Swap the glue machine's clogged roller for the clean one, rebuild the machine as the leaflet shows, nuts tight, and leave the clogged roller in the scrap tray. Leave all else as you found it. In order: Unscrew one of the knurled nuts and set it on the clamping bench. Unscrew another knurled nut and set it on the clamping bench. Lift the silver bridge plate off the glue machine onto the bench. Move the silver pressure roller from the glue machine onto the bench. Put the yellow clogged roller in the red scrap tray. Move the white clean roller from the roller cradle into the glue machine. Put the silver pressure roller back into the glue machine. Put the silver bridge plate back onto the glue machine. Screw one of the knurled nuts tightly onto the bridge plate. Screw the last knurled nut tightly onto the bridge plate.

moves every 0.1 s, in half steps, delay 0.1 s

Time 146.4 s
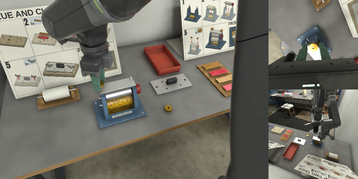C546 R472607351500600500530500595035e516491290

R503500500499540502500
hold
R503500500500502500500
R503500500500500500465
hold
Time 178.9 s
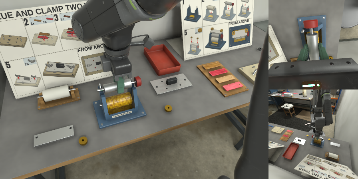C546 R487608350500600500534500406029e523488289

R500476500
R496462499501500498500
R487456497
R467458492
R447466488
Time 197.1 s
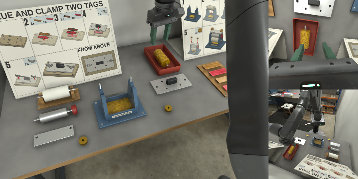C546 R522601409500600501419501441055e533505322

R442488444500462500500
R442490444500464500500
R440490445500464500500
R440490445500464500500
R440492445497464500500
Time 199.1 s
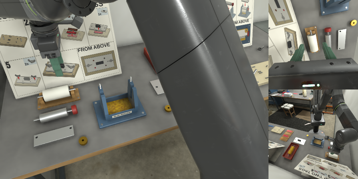C546 R435602361500600500529500404055e494509298

R476570497500492503500
R493570502
R502562504
R502554504
R502542501
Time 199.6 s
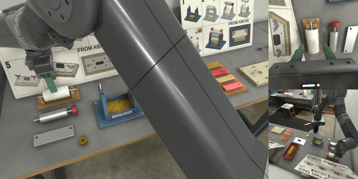C546 R429620361500600500534500406055e487518301

R503534500
R503526500
R503522500
R504518498
R504514498
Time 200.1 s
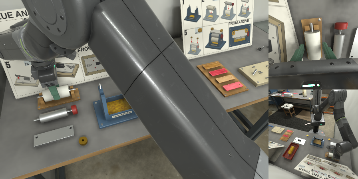C546 R429628361500600500534500406055e485521303

R503508500
hold
R503500500
hold
R503500500500500500460
R503500500500500500460
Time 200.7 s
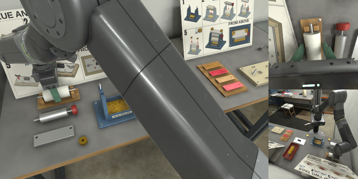C546 R429630361500600500534500406055e485522303

R503500500500500500460
R503500500500500500460
R503498500500500500490
R504498498500500500490
R504498498500500500490
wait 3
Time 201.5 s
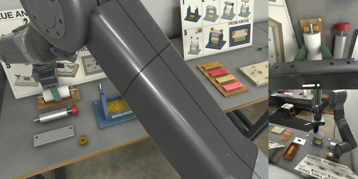C546 R429630361500600500534500406043e485522303

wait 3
R503498500
hold
hold
R503486500
R503472500
R503456500
R504446498
R508432497
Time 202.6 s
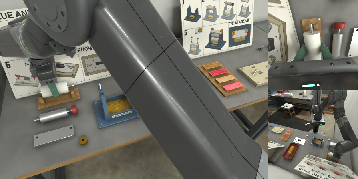C546 R429622361500600500534500406043e487518301

R511422494
R515412492
R521410491
R540418490
R563432486
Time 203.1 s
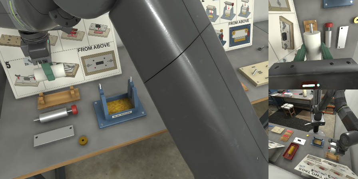C546 R434600359500600500534501406043e496506296

R581454483
R591472484
R595488485
R597494483
R598496485
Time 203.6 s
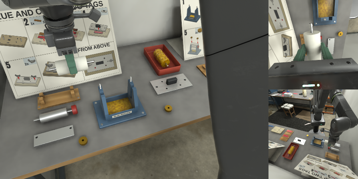C546 R458593355500600500534500406043e512493289

R597496486
R593500485
R585506484
R576514486
R563522489
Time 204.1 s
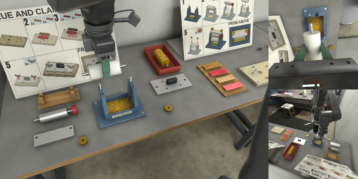C546 R481594351500600500534500406043e525486284

R541532493
R521538497
R510536501
R506528500
R504520498
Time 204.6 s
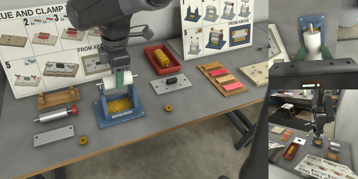C546 R486603350500600500534500406043e525487286

R504516498
R503510500
hold
hold
hold
R503508500
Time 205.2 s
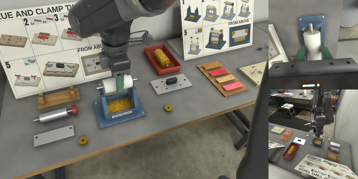C546 R486605350500600500534500406043e524487287

R503520500
R503524500
R503524500
R503524500
R503524500
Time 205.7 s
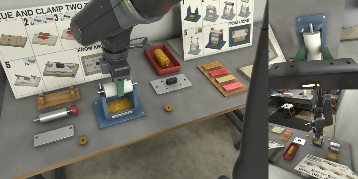C546 R486612350500600500534500406043e521489290

R503524500
R503524500
R504524501
R506522500
R504522498
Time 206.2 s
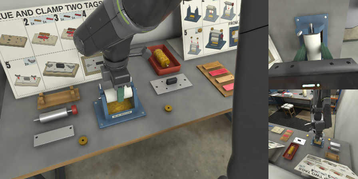C546 R487618350500600500534500406043e518492293

R503524500
R502524501
R503520500
R503514500
R503512500
